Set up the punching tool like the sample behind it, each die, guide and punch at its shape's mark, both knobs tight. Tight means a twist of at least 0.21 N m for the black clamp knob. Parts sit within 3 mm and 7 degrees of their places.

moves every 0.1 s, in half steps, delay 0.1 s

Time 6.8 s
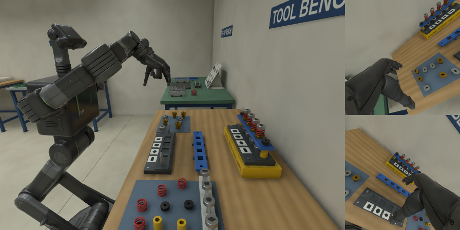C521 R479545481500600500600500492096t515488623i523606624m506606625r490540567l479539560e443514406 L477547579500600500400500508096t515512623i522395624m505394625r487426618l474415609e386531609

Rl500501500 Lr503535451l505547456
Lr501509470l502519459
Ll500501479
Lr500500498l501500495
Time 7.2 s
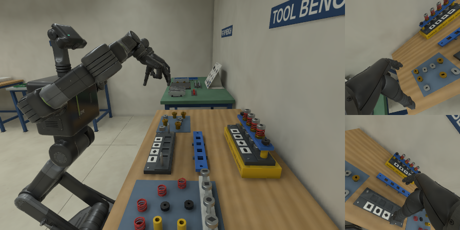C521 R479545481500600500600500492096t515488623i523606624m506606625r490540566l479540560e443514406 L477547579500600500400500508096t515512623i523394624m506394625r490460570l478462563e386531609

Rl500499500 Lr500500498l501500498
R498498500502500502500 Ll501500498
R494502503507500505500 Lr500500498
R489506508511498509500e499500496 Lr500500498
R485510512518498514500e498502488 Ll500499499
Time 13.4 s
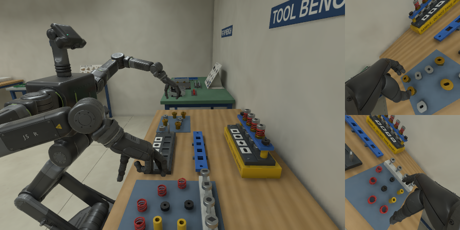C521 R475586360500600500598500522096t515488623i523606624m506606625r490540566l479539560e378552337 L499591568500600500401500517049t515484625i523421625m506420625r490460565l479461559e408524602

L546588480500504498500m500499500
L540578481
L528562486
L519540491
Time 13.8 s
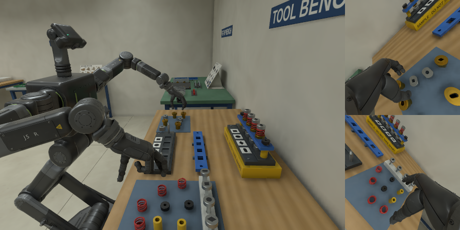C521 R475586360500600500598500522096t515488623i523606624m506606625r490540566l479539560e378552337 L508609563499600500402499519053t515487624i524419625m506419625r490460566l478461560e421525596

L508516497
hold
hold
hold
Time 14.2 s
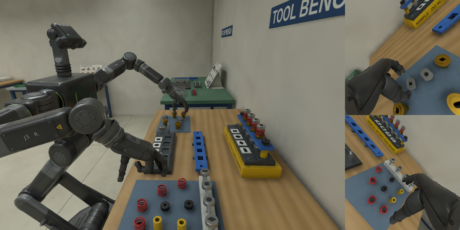C521 R475586360500600500598500522096t515488623i523606624m506606625r490540566l479539560e378552337 L509612563500600500402500519053t515488624i524419625m506419625r490460566l478461560e423525595

hold
hold
hold
L498498502
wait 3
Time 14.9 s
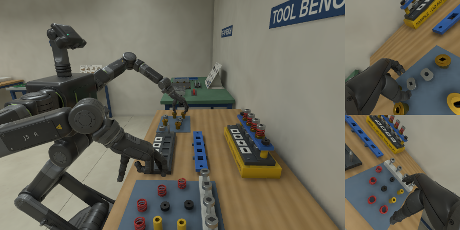C521 R475586360500600500598500522096t515488623i523606624m506606625r490540566l479539560e378552337 L509612563500600500402500519053t515488624i524419625m506419625r490460566l478461560e423525595

L500510500
L500524500
L500538500
L500544498
L500540498
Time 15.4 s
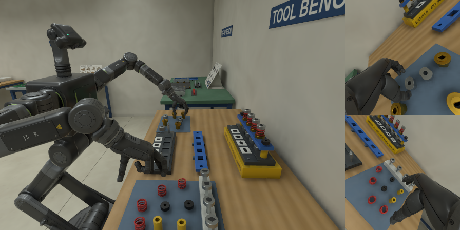C521 R475586360500600500598500522096t515488623i523606624m506606625r490540566l479539560e378552337 L509617563500600500402500519053t515488624i524419625m506419625r490460566l478461560e426527594

L500534500
L498522502
L498512502
L500502500500498500500
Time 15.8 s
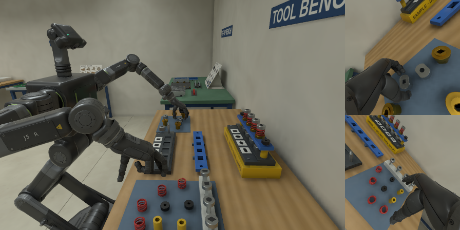C521 R475586360500600500598500522096t515488623i523606624m506606625r490540566l479539560e378552337 L509624563500600500402500519053t515488624i524419625m506419625r490460566l478461560e428529593

L500500500
hold
hold
Lt500494500i500506500m500506500
Lt500488500i500511500m500511500
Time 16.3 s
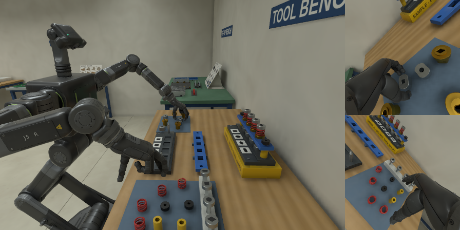C521 R475586360500600500598500522096t515488623i523606624m506606625r490540566l479539560e378552337 L509624562500600500402500519053t515487624i524419625m506419625r490460566l478461560e428529593

Lt500488500i500512500m500512500
Lt500489500i500511500m500511500
Lt500495499i499502499m500503499l501500499
Lt502481495i498507498m500508496r500500497l501500498
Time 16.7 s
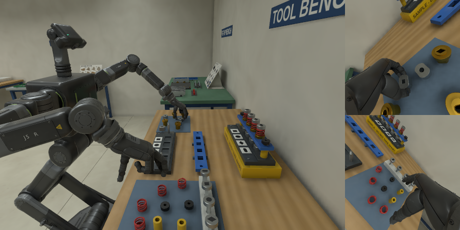C521 R475586360500600500598500522096t515488623i523606624m506606625r490540566l479539560e378552337 L510624562500600500402500519035t515480625i524430626m506429627r490460566l478461560e428529593

Lt503469490i498513496m499513494l501500497
Lt503466488i498516495m499516493r500500497
Lt503466488i498519495m499518494r500500497l501500497
Lr500500497
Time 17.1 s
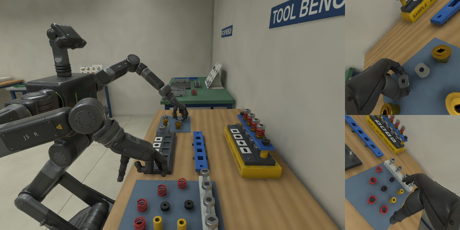C521 R475586360500600500598500522096t515488623i523606624m506606625r490540566l479539560e378552337 L509624563500600500402500519033t516477624i524429625m505429625r490460563l479461557e428530593

L498496500r500500497l500500498
L498494500r500500497l500500498
L498488500
L498474500t502466488m501518493r500499498l500499498
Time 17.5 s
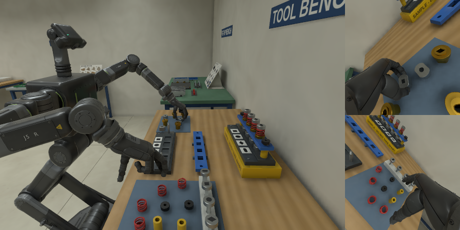C521 R475586360500600500598500522096t515488623i523606624m506606625r490540566l479539560e378552337 L509624563500600500402500518033t516477625i524430626m505429626r490460559l479461554e428529593

L498458500
L498444500
L498442500r500499498l500499499
L500450500
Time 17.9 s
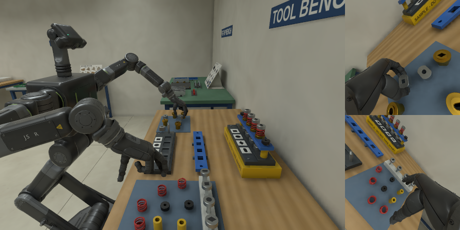C521 R475586360500600500598500522096t515488623i523606624m506606625r490540566l479539560e378552337 L509616563500600500402500518033t515478625i524430626m506429626r490459558l479460552e424526594

L500468500
L500484500r499498499l500499499
hold
hold
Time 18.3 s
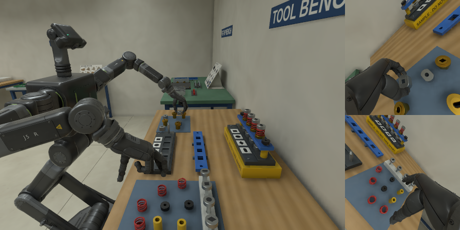C521 R475586360500600500598500522096t515488623i523606624m506606625r490540566l479539560e378552337 L509611563500600500402500519033t515478625i524430626m506429626r490457556l478458551e423525595

L492492473500506500500
L482484444500514500500
L474476411500526498500
L468470397500534500500
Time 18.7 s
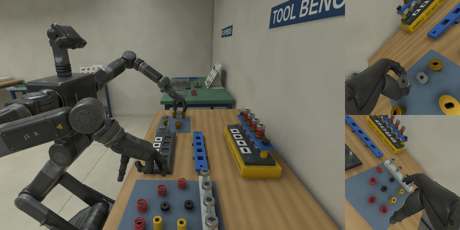C521 R475586360500600500598500522096t515488623i523606624m506606625r490540566l479539560e378552337 L507609553500600500404500527033t515478625i524430626m506429626r490457556l478458551e424522593

L465470388500542500500
L464470386500548500500
L464472386498552500500
L467472387498554500500
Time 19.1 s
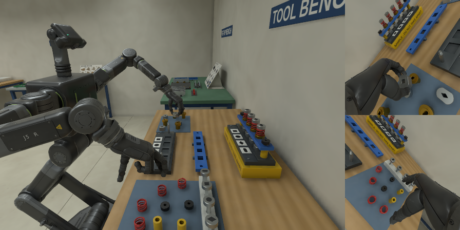C521 R475586360500600500598500522096t515488623i523606624m506606625r490540566l479539560e378552337 L500603531500600501417500555033t515478625i525430626m506429626r490457556l478458551e427520589

L466472383498556500500
L466472385498554500500
L466472385498554500500t504466488
L466476385498554500500
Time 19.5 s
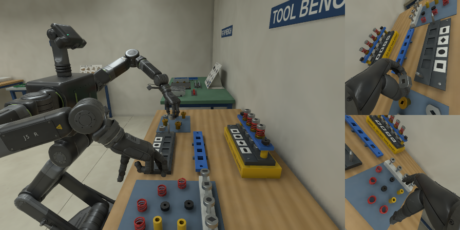C521 R475586360500600500598500522096t515488623i523606624m506606625r490540566l479539560e378552337 L493598508500600500443500582033t515478625i525430626m506429626r490457556l478458551e435521584

L470502393498550500500
L476532408498544500500
L484568440498538500500
L492586473498532500500e540550468
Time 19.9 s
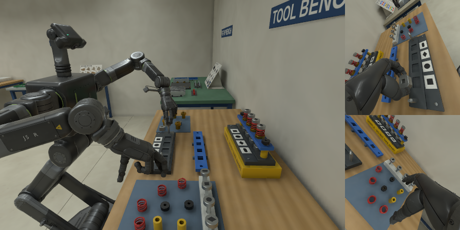C521 R475586359500600500598500522096t515488623i523606624m506606625r490540566l479539560e378552337 L489603489500600500472500596033t515478625i525430626m506429626r490457556l478458551e445528574

L497582496500520500500e528526470
L500558502500510498500e518502471
L498526502e508496485
L498508502e503500494
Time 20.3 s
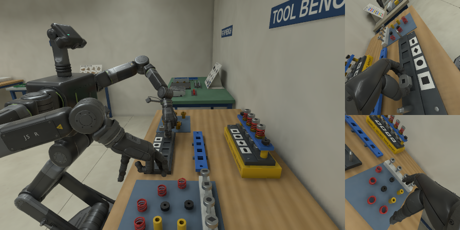C521 R475586360500600500598500522096t515488623i523606624m506606625r490540566l479539560e378551337 L488616488500600500482500598033t515478625i525430626m506429626r490457556l478458551e450531569

hold
hold
L499496504
L499500504499500496500
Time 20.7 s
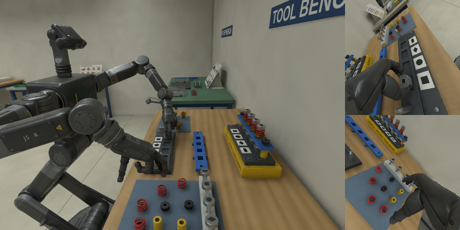C521 R475586360500600500598500522096t515488623i523606624m506606625r490540566l479539560e378552337 L489616488500600500481500598033t515478625i525430626m506429626r490457556l478458551e450531569

L498502502498500488500
L496504503498500484500
L494504501498500482500
L494504503498500486500
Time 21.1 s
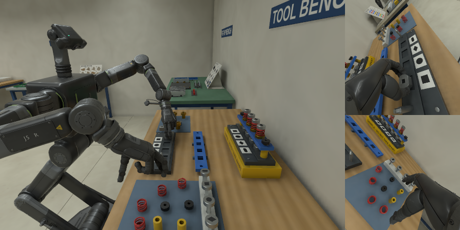C521 R475586360500600500598500522096t515488623i523606624m506606625r490540566l479539560e378552337 L489618488509600499482503598033t516478625i525430626m506429626r490457556l478458551e449528569

L496504503
L496502503
L494502503
L492500503
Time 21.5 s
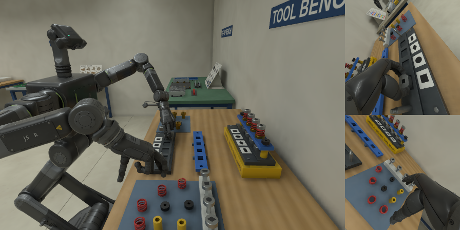C521 R475586360500600500598500522096t515488623i523606624m506606625r490540566l479539560e378552337 L488619488513599498482504598033t516478625i525430626m506429626r490457556l478458551e449527569

L492500501
L494498503500500502500
L496500503501500504500
L498502502501500508500
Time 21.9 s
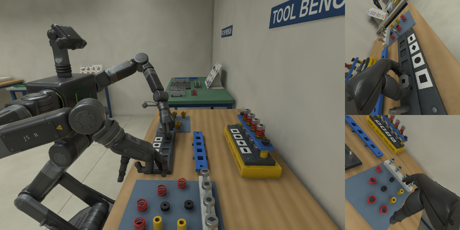C521 R475586360500600500598500522096t515488623i523606624m506606625r490540566l479539560e378552337 L488619489512599498481504598033t515478625i525430626m506429626r490457556l478458551e449527569

L500502502502500512500
L502502502500500512500e506520501
L502504502500500512500e507508493
L502504502499500510500
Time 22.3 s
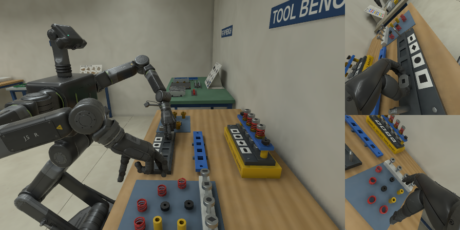C521 R475586360500600500598500522096t515488623i523606624m506606625r490540566l479539560e378552337 L488620488504600499481502598033t515478625i525430626m506429626r490457556l478458551e450531568

L502504502501502508500e507502489
Le505496489
hold
hold
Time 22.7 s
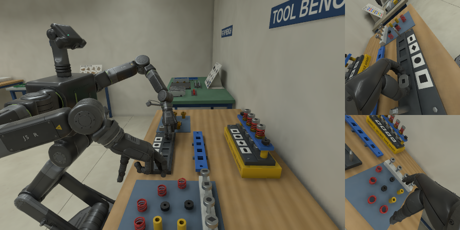C521 R475586360500600500598500522096t515488623i523606624m506606625r490540566l479539560e378551337 L489620488500600499482501598033t516478625i525430626m506429626r490457556l478458551e451530567

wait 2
L498504502t502474492i497514496m500513495
Lt501491498i499505499m500505499
Lt500501500i500499500m500499500
Li500498500
Lt500501500i500498500m500498500
Lt500501500i500498500m500498500
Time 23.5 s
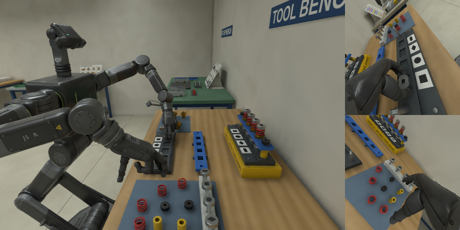C521 R475586360500600500598500522096t515488623i523606624m506606625r490540566l479539560e378551337 L489621488500600499482501598038t515480624i524428626m506427626r490457556l478458551e451530567

Lt500505500i500495500m500495500r500501501l500501501
Lt500506500i500495500m500493500r500501502
Lm500493500r500502506l501502505
Li499499500r500501504l501501503
L499500504l501501505
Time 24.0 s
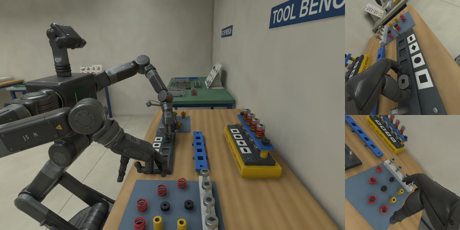C521 R475586360500600500598500522096t515488623i523606624m506606625r490540566l479539560e378551337 L489621488500600499482501598048t515484624i524423626m506420625r490459560l478460554e451530567

L499488504m500498500r500502503l501501504
L498472502m500499500r500502503l500501504
L498452502t500499500r500500504l500500502
L498444502t500493499i500503499m500503499r500499502
